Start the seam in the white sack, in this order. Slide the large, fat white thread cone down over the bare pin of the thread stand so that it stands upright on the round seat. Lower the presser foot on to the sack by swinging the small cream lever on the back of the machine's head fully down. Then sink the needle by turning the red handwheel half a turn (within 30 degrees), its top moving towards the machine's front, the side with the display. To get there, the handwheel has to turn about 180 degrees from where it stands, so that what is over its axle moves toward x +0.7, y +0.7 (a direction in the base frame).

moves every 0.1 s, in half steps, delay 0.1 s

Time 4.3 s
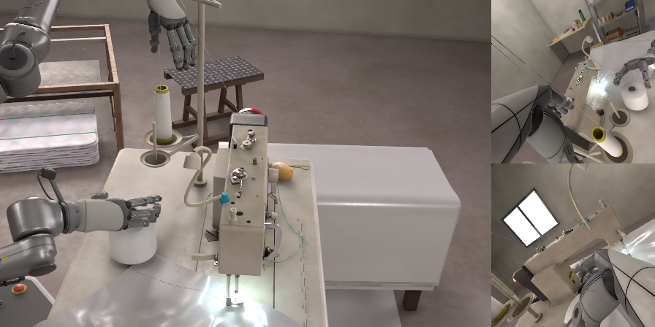C533 R447697512525534590596500473103t509490633i525612635m506613635r489613631e334703438 L460643582500600500433500574104t509510633i525388635m506387635r489387631e384603662

R496496500
hold
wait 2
Rt499495498i500507497m500503498r500501500
Rt498486494i500515492m500512494r500507496
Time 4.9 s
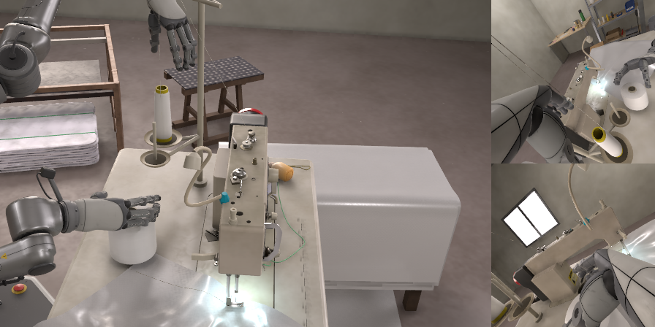C533 R447696512525534590596500473103t509490633i525612635m506613635r489613631e334703438 L460643582500600500433500574104t509510633i525388635m506387635r489387631e384603662

Rt497478488i500525483m500521486r500515491
Rt498477485i500523481m500521484r500523484
Rt498484488i500514487m500518484r500522482
Ri500508491m500511489r500513488
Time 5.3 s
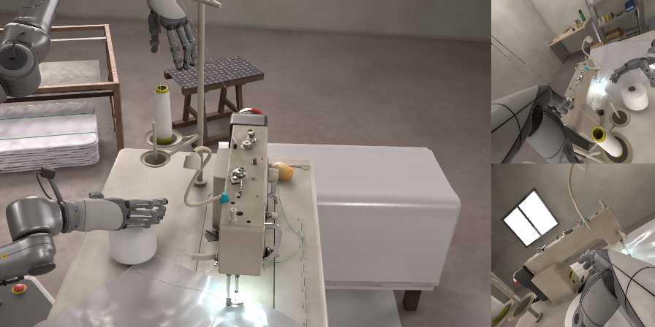C533 R447696512525534590596500473103t507476626i525635620m507631623r489627623e334703438 L460643582500600500433500574104t509510633i525388635m506387635r489387631e384603662

Rr500507492
Rt500496495r500504496
hold
hold
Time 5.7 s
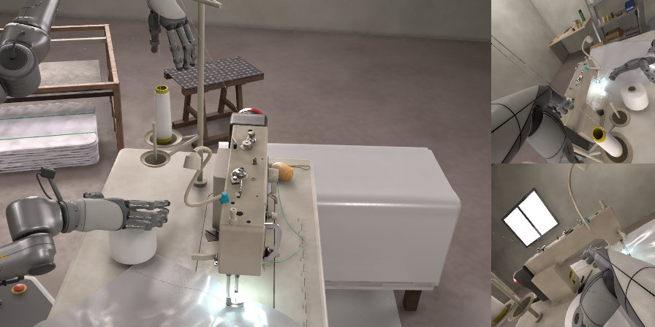C533 R447696512525534590596500473103t506462616i525642612m507642612r489642609e334703438 L460643582500600500433500574104t509510633i525388635m506387635r489387631e384603662

R498506500t500501500i500498502m500498502r500498502
R498516502t500503503m500499501r500495505
R500526502t498513509i500492505m500496502r500495505
R500534502t500501500i500498502m500498502r500498502
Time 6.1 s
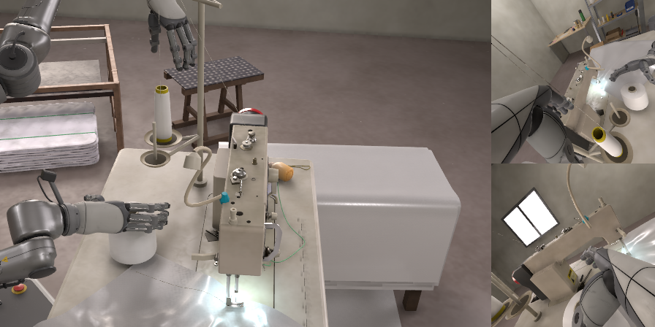C533 R447699512525534590596500473103t506463617i525641613m507641613r489640611e333704438 L460643582500600500433500574104t509510633i525388635m506387635r489387631e384603662

R498538502t500502500i500496504m500496504r500497503
R496538500t500500501i500498503m500497504r500495505
R496538500t500504505i500496504m500496504
R498536502t500504505i500496504m500496504r500494505
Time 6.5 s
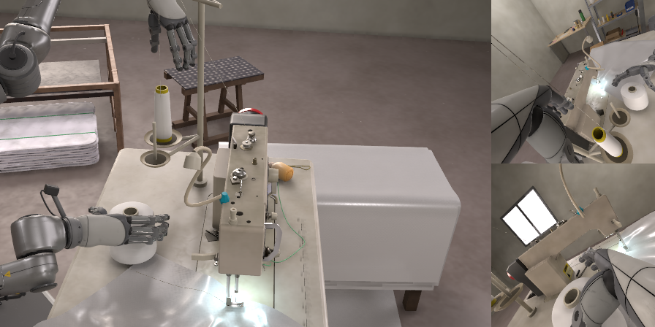C533 R447708512525534590596500473103t506467620i525636618m507637618r489635616e332710441 L460643582500600500433500574104t509510633i525388635m506387635r489387631e384603662

R498532500t500505504i500496504m500496504r500495504
R496526500t501505503i500495504m500496504r500494504
R496520500i500495504m500495504r500495504
R498512500i500495504m500495504
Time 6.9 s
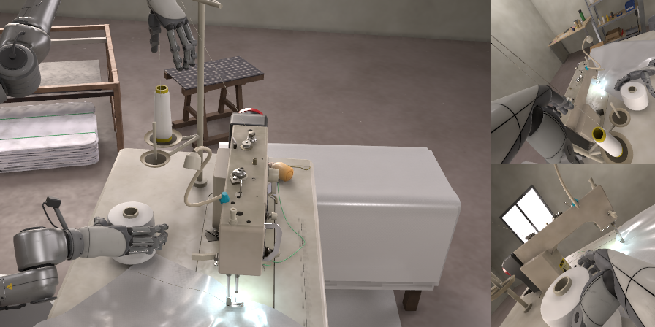C533 R447715512525534590596500473103t507473625i525631623m507632622r489629621e330715445 L460643582500600500433500574104t509510633i525388635m506387635r489387631e384603662

R498506500i500496503m500495504
Rt500501500i500497502
Rt500501500
Rt499499500i500498501m500499501
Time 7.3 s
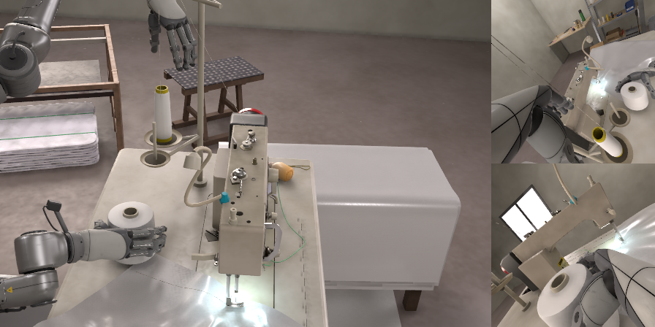C533 R447716512525534590596500473103t507475626i525626626m507626627r489626623e330716445 L460643582500600500433500574104t509510633i525388635m506387635r489387631e385603662

Rt500501500i500499501m500499501r500498501
Rt501505501i500496503m500495503r500495504
Rt501508502i500493505m500492505r500491506
Rt501510504i500490506m500490506r500489506
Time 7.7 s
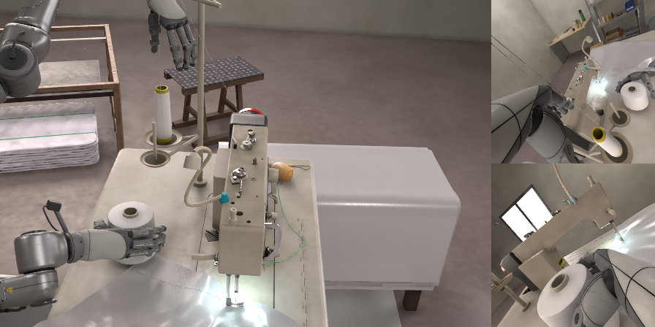C533 R447716512525534590596500473103t507477627i525624628m507625628r489625625e330716445 L460643582500600500433500574104t509510633i525388635m506387635r489387631e385603662

Rt501510506i500489506m500489506r500488504
Rt501507504i500489504m500489503r500489502
Rt500501500i500488502m500488501r500490501
Rt498484493i501500500m500489500
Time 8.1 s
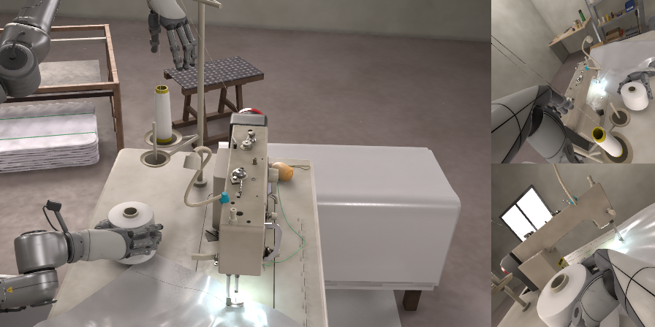C533 R447716512525534590596500473103t508486632i525614634m506612635r489611631e330716445 L460643582500600500433500574104t509510633i525388635m506387635r489387631e385603662

Rt500520505i500496502m500497501r500497501
Rt501540506i499487503m500494501r500501500
Rt503559505i498474504m500490501
Rt501550502i498472504m500485500r500491501
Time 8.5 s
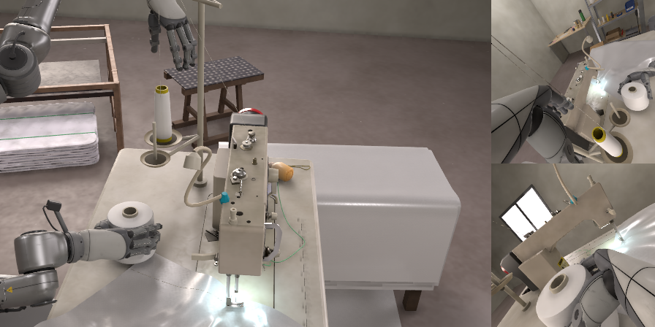C533 R447716512525534590596500473103t509490633i525611635m506608636r489608631e330716445 L460643582500600500433500574104t509510633i525388635m506387635r489387631e384603662

Rt500547501i499474504r500489501 L498498500
Rt500546501
Rt500546501m500484500r500491501
Rt499546501r500493501
Rt499546501
R498496500t499546501
R496490500t499546501r500492501
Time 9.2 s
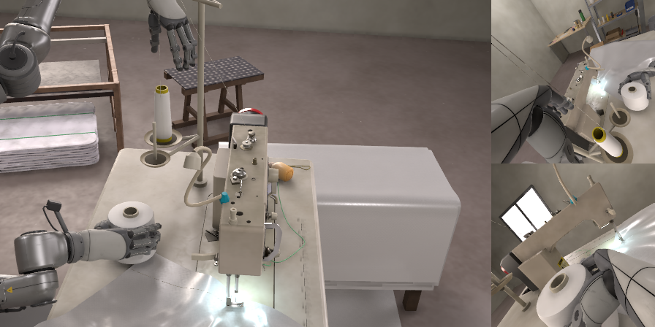C533 R447716512525534590596500473100t509492633i525610635m507607636r489607631e330716445 L460643582500600500433500574104t509510633i525388635m506387635r489387631e385603662

R496484500t498546501
R496474500t498546501
R496466500t498545501
R496458500t497545501
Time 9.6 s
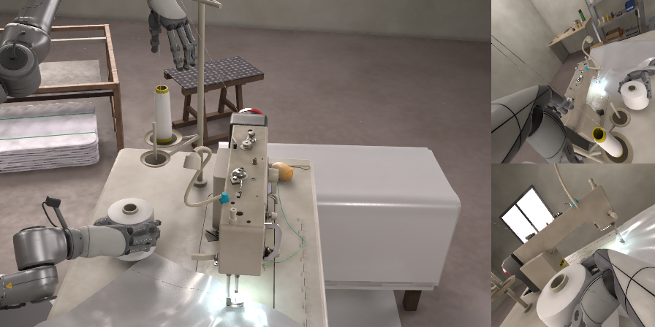C533 R447714512525534590596500473100t509492633i525609635m507607636r489607631e330714444 L460643582500600500433500574104t509510633i525388635m506387635r489387631e385603662

R498452500t497545501
R498446500t497545501
R496446500t497545501i499475503e511474489
R494464500t496545501e508486496
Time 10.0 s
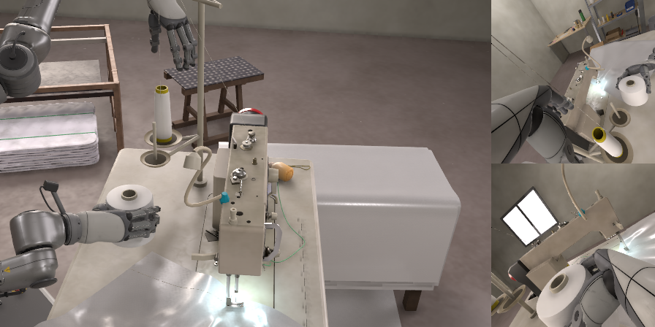C533 R447705512526534590596500473100t509491633i525609636m507607636r489606631e332708440 L460643582500600500433500574104t509510633i525388635m506387635r489387631e384603662

Rt496545501e504496500
Rt496545501
Rt496545501
R498492500t495545501
R498482500t495545501m500485500
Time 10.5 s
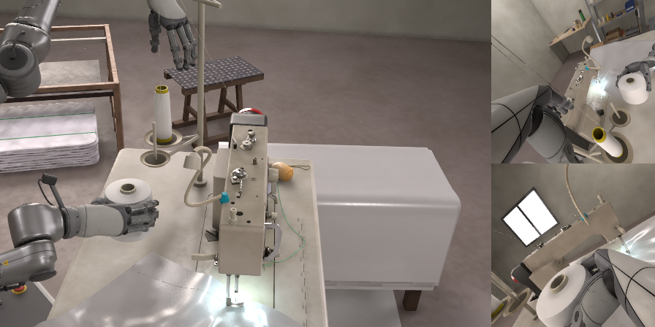C533 R447701512525534590596500473099t509491633i525607636m507607636r489606631e333706440 L460643582500600500433500574104t509510633i525388635m506387635r489387631e384603662

R498468502t495545501
R498450502t495545501
R498438504t494545501
R500434508t494544501
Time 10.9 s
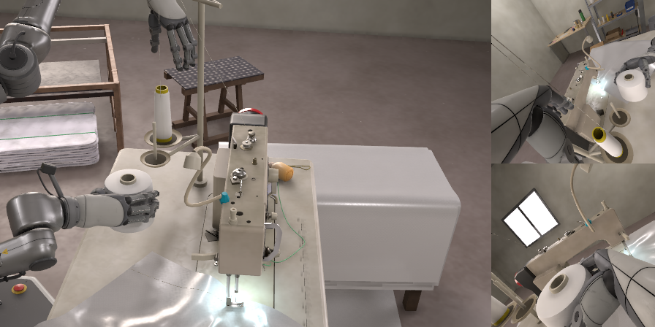C533 R447693513526534590596500473099t509491633i525607636m507606636r489606631e334702438 L460643582500600500433500574104t509510633i525388635m506387635r489387631e384603662

R500436508t494544501
R498434506t494544501
R498434506t493544501
R498432508t493544501
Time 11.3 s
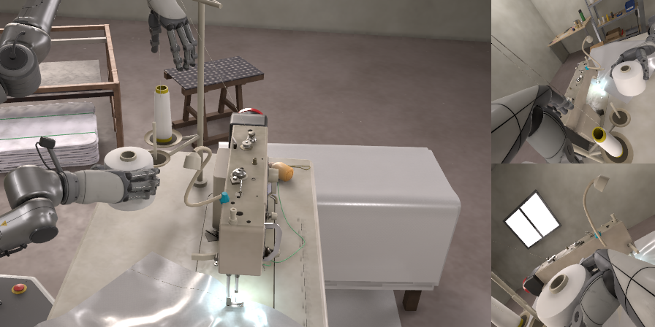C533 R448681514525534590596500473099t509491633i525607636m507606636r489606631e339692435 L460643582500600500433500574104t509510633i525388635m506387635r489387631e384603662

R501432510t493544501
R499432512t493544501i500478503
R497434514t492544501
R499434516t492544501
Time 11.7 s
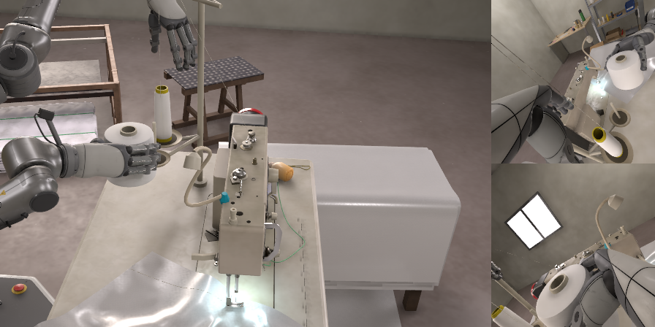C533 R448667516525534590596500473099t509491633i525607636m507606636r489606631e343682434 L460643582500600500433500574104t509510633i525388635m506387635r489387631e384603662

R499436518t492544501i499477503
R499438522t492543501
R502440528t491543501
R504446536t491543501
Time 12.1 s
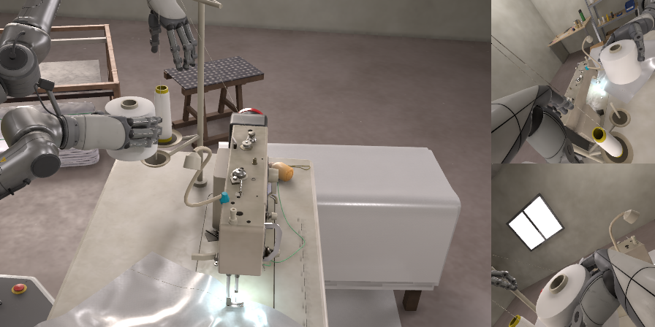C533 R449652521525534590596500473099t509491633i526607636m507606636r489606631e347672435 L460643582500600500433500574104t509510633i525388635m506387635r489387631e384603662

R506456544t491543501
R509468554t491543501
R509480560t491543501r501494501
R509490560t491543501
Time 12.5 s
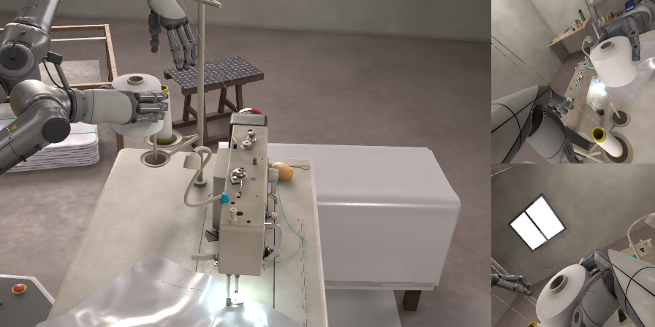C533 R451645530525535590596500473099t509490633i526607636m507606636r489605631e353663440 L460643582500600500433500574104t509510633i525388635m506387635r489387631e384603662

R511496557t491543501
R509500554t491543501r500492501
R507500548t491544501
R504500538t491544501
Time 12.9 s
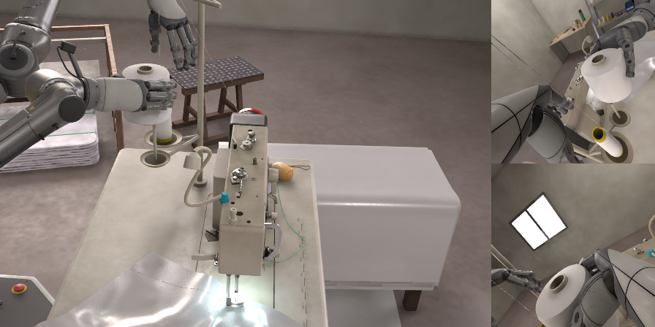C533 R455645544525534590596500473099t509490633i526606636m507606636r490605632e360659447 L460643582500600500433500574104t509510633i525388635m506387635r489387631e384603662

R502500530t491544501
R501500522t491544501
R499498516t491544501
R498496508t491544501
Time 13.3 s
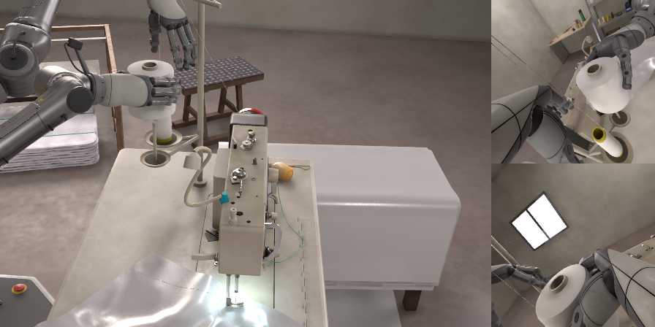C533 R456645551525534590596500473099t509490633i526606636m507606636r490605632e363658451 L460643582500600500433500574104t509510633i525388635m506387635r489387631e384603662

Rt491544501
Rt491544501
Rt491544501
Rt491544501
Rt491544501
R494500500t491544501
R496504500t491544501
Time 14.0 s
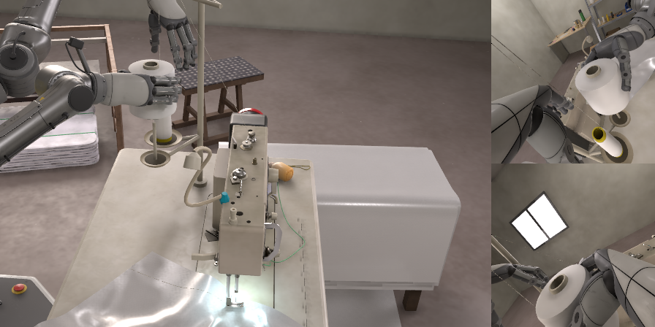C533 R456645551525534590596500473099t509490633i526606636m507606636r490605632e363658452 L460643582500600500433500574104t509510633i525388635m506387635r489387631e384603662

R496512500t491544501
R496520498t491544501
R498524498t491544501
R498524498t491544501
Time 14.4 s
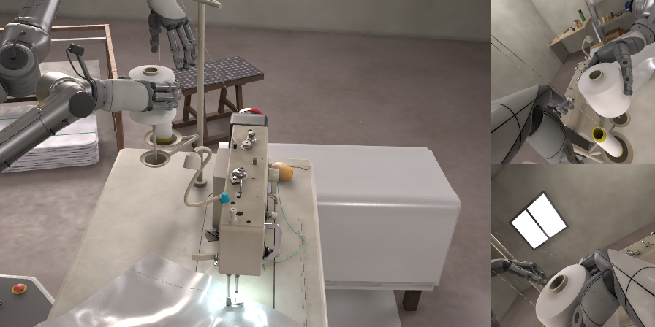C533 R456649551525534590596500473099t509490633i526606636m507606636r490605632e363660452 L460643582500600500433500574104t509510633i525388635m506387635r489387631e384603662

R498524500t491544501
R496524502t491544501e500530506
R496524502t491544501e500528506
R496524502t491544501e500518504
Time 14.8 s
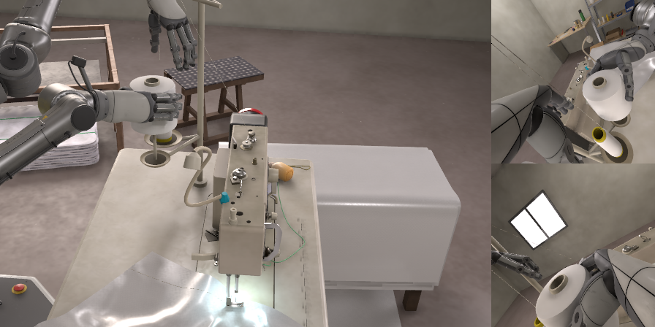C533 R456656551525534590596500473099t509490633i526606636m507606636r490605632e362665452 L460643582500600500433500574104t509510633i525388635m506387635r489387631e384603662

R494524502t491544501r500492501e500516504
R494524500t491544501e498518502
R496524500t491544501e498518502
R496526500t491544501e498518502
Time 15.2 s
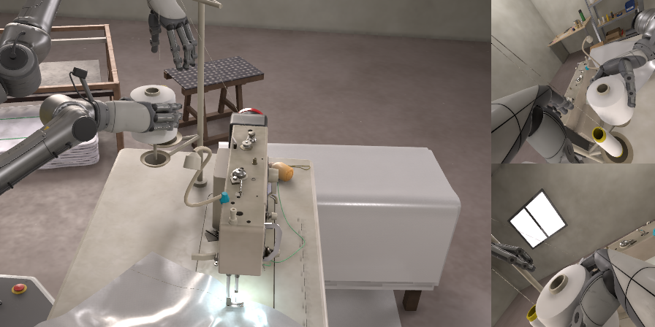C533 R456662551526534590596500473099t509490633i526606636m507606636r489605632e362669452 L460643582500600500433500574104t509510633i525388635m506387635r489387631e384603662

R496526500t491544501e498516502
R496524498t491544501
R496522498t491544501
R496520498t491544501
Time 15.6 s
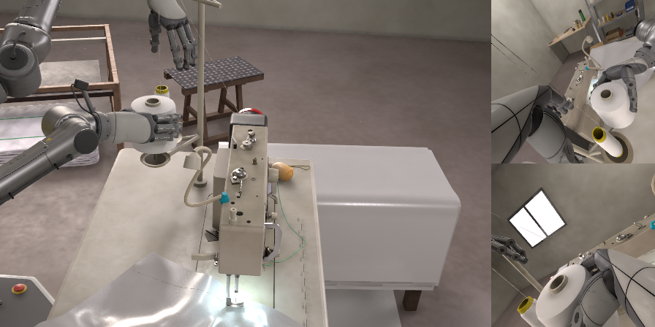C533 R456668551525534590596500473099t509490633i526606636m507606636r489605632e361673452 L460643582500600500433500574104t509510633i525388635m506387635r489387631e384603662

R496518500t491544501
R496516500t491544501m500486500
R496512500t492544501
R496508500t492544501
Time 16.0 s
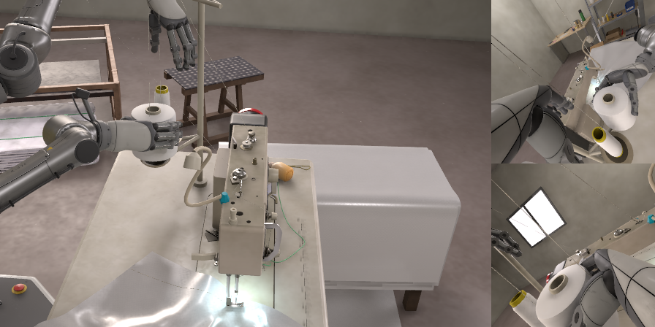C533 R456673551525534590596500473099t509490633i526606636m507606636r489605632e360676452 L460643582500600500433500574104t509510633i525388635m506387635r489387631e384603662

R496506500t492544501
R496504500t492544501i500478503
R496502500t492544501
Rt492544501
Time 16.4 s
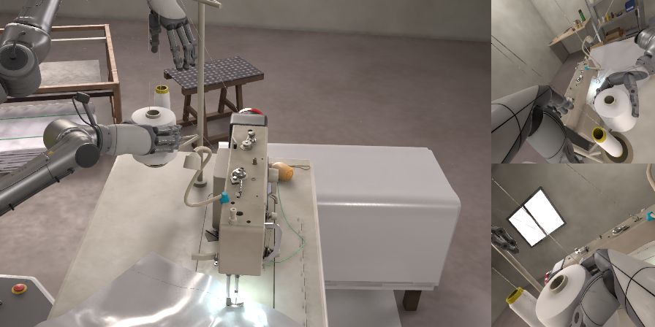C533 R456675551525534590596500473099t509490632i526606636m507605636r490605632e360678452 L460643582500600500433500574104t509510633i525388635m506387635r489387631e384603662

Rt492544501
Rt492544501
Rt492544501
R496498500t495522503i499489502m500493500r500496501
Rt500501500i500500501m500500501r500501500
Rt500499500i500501500m500501500
R496496500m500501500r500501500
Rt500500501i500499501m500501500r500501500
Ri500499500m500501500r500502500
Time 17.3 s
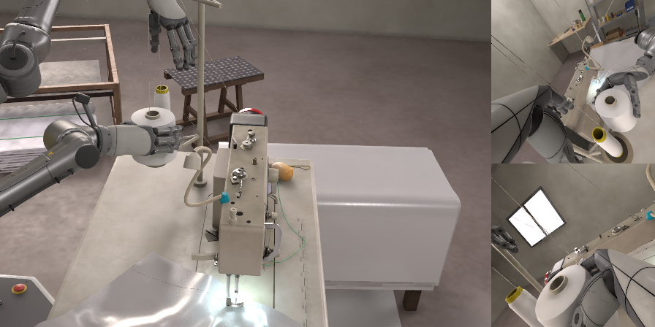C533 R456676551525534590596500473103t508487631i526609636m507606636r490606632e360678452 L460643582500600500433500574104t509510633i525388635m506387635r489387631e384603662

Rt500499500i500502499m500505500r500505500
Rt500499499i499508496m500510497r500511497
Rt500498496i499513491m499513494r499513495
Rt500495494i499517488m499513492r499510495
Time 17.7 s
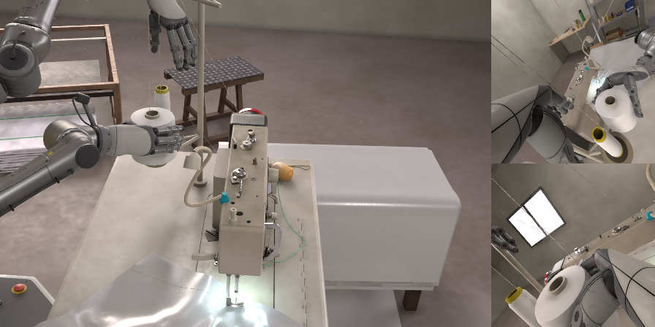C533 R456676551525534590596500473103t508481629i526612635m507612636r490612631e360678452 L460643582500600500433500574104t509510633i525388635m506387635r489387631e384603662

Rt499492494i499514489m499510494r499509494
Rt499491495i500505496r500507496
Rt499491496i500499502r500505497
R496498500t499495498i500496503m500501499
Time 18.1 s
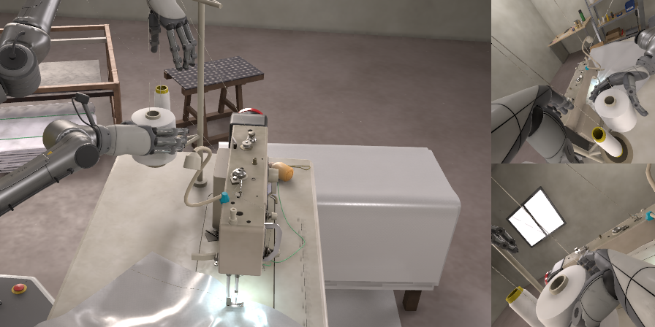C533 R456675551525534590596500473103t507473623i525629623m506624628r489623625e360678452 L460643582500600500433500574104t509510633i525388635m506387635r489387631e385603662

Rt500504503
Rt501508505i500499501
hold
hold
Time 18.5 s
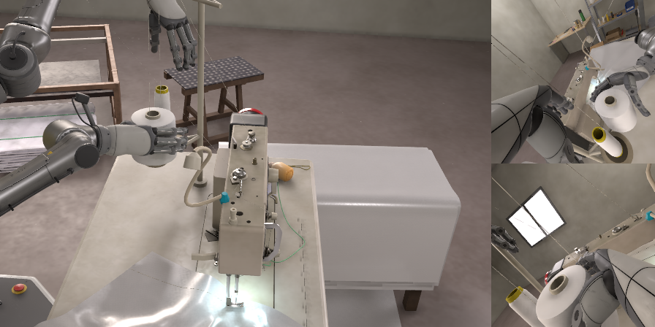C533 R456676551525534590596500473103t507471623i525626626m506626627r489627623e360678452 L460643582500600500433500574104t509510633i525388635m506387635r489387631e385603662

Rt500502501
hold
hold
Rt500499499
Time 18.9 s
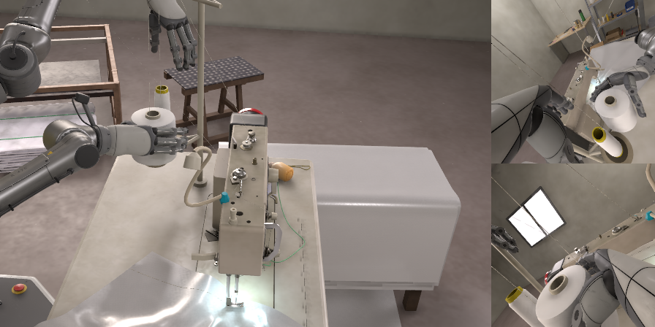C533 R456676551525534590596500473103t507477627i525626627m506626627r489627623e360678452 L460643582500600500433500574104t509510633i525388635m506387635r489387631e385603662

hold
hold
R495500490
R493502480
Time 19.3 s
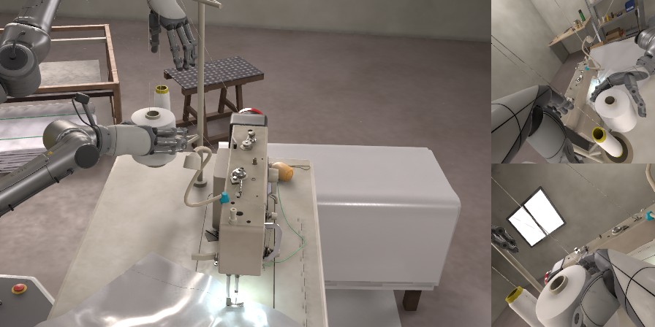C533 R456676551525534590596500473103t507476626i525626627m506626627r489627623e360678452 L460643582500600500433500574104t509510633i525388635m506387635r489387631e385603662

R488502471
R486504461
R487508451
R487510445498502502500
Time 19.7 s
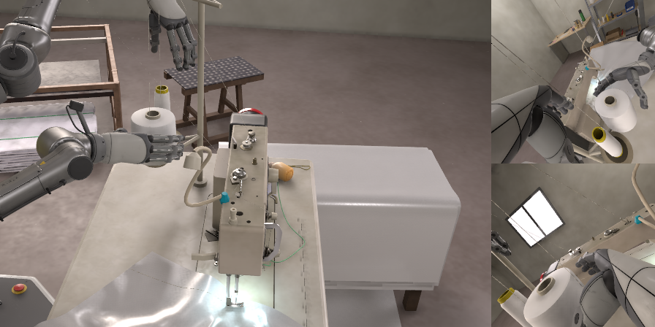C533 R455677545526534590596500473103t507476626i525626627m506626627r489627623e356679447 L460643582500600500433500574104t509510633i525388635m506387635r489387631e385603662

R487514443
R489518443496502500500
R493520440496502500500
R495522440496504502500
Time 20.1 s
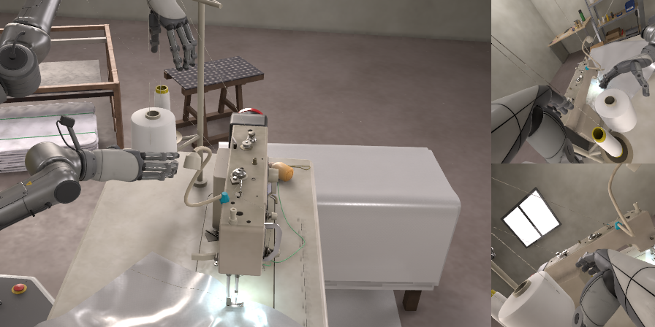C533 R453681530527537589596500471103t507476626i525626627m506626627r489627623e350680440 L460643582500600500433500574104t509510633i525388635m506387635r489387631e385603662

R495522440496504502500
R497522442494504502500
R499522444494504502500
R499522444494506502500
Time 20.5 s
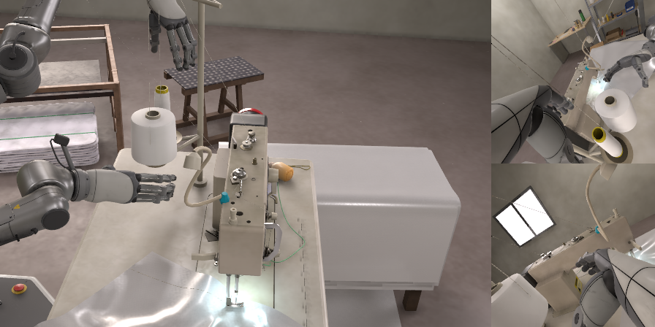C533 R453686517529540587595501468103t507476626i525626627m506626627r489627623e343681434 L460643582500600500433500574104t509510633i525388635m506387635r489387631e385603662

R501522444492506502500
R503522444492506502500
R505520444492506502500
R505518442492506502500
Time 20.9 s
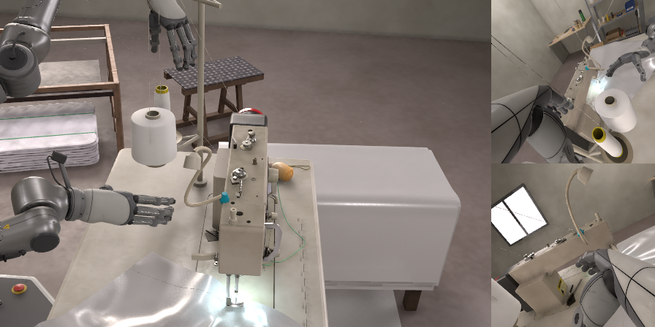C533 R454692504532546583593501464103t507476626i525626627m506626627r489627623e339682431 L460643582500600500433500574104t509510633i525388635m506387635r489387631e385603662

R507518442492508502500
R509518443492508502500
R511514441490508505500
R511508441490508505500
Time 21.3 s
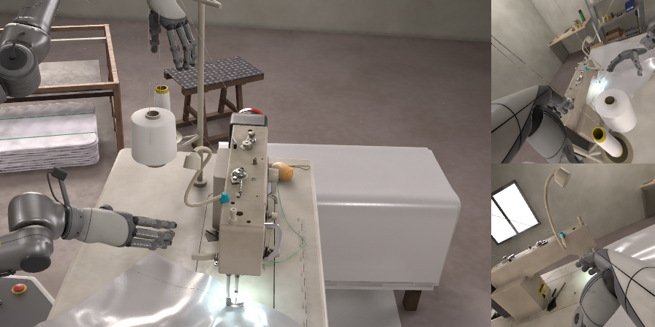C533 R456697491535551578591500459103t507476626i525626627m506626627r489627623e336682429 L460643582500600500433500574104t509510633i525388635m506387635r489387631e384603662

R509502449492506502500
R510500457494506500500
R506500468494504500500
R503498478496504502500
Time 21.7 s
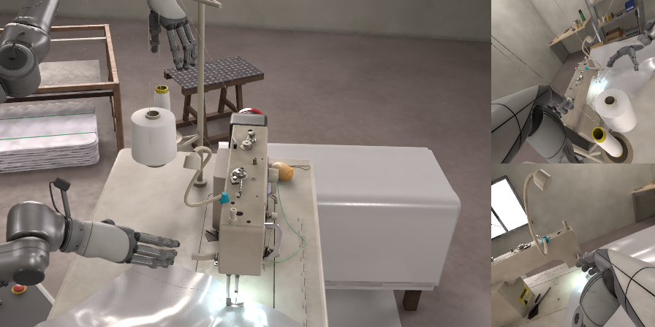C533 R459698481537556574589500455103t507476626i525626627m506626627r489627623e335680428 L460643582500600500433500574104t509510633i525388635m506387635r489387631e384603662

hold
R498496496
hold
R498498500
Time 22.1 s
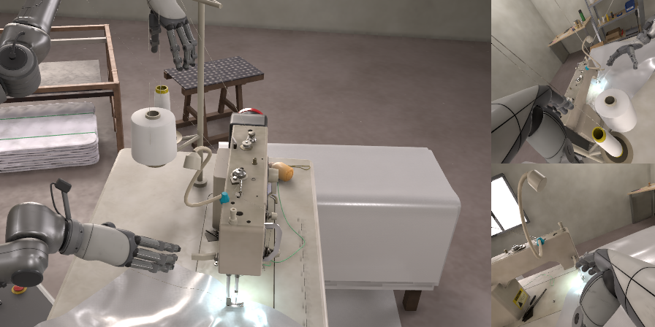C533 R459698478538557573589500453103t507476626i525626627m506626627r489627623e335679427 L460643582500600500433500574104t509510633i525388635m506387635r489387631e384603662

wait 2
Rt500504502i500502499
Rt503526509i501509495m500507500r499502499
Rt510566510i502515491m499520496r498508497
Rt517598493i503520486m499529491r495520491
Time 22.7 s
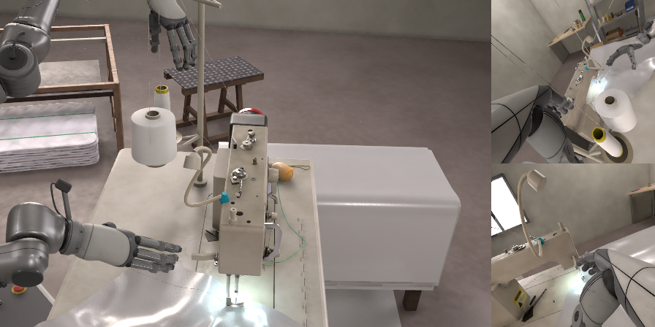C533 R460698478538557573588500453103t509489632i525631624m506630627r488628623e335679427 L460643582500600500433500574104t509510633i525388635m506387635r489387631e384603662

Rt519601470i503519484m499531484r494522488
Rt513565470i502514487r494520486
Rt507531479i501508492
Ri501502498m499500500
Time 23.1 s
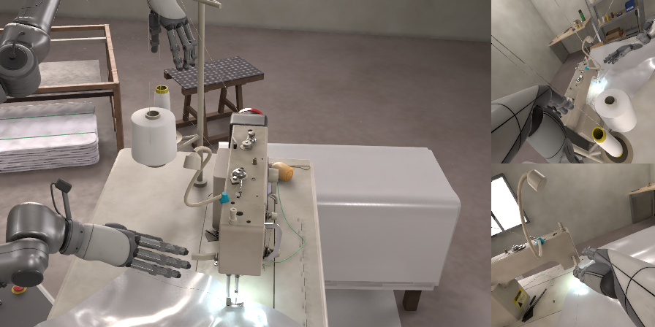C533 R460698478538557573588500453047t528595611i529653607m505664612r482653609e335679427 L460643582500600500433500574104t509510633i525388635m506387635r489387631e384603662

Rt500500499i501492508m499477516r500491508
Rt499495499i502482517m500417522r503446525
Rt498489497i502476519m501384482r507397502
Rt499489496i501474517m501406445r508398451
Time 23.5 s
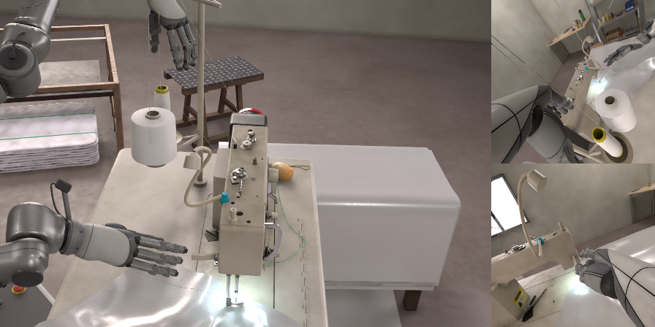C533 R460698478538557573588500453027t529598607i530647613m505636630r481641619e335679427 L460643582500600500433500574104t509510633i525388635m506387635r489387631e384603662

Ri501483510m501457441r506438437
Rt499495499i500490505
Ri500495502
Rr500501494
